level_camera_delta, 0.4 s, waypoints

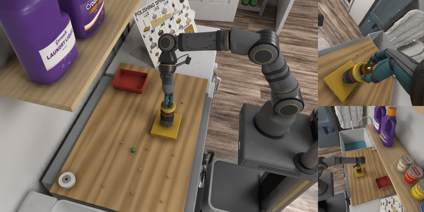R 54 719 634, 0 100 1, -7 1 -100, 36, tips 13 15 105, 20 63 105, 5 63 105. Base. Camera 902, 2 76 64, 100 -3 0

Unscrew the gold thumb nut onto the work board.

R501500501500614501508t500496500i500504500m501504500 B500500500
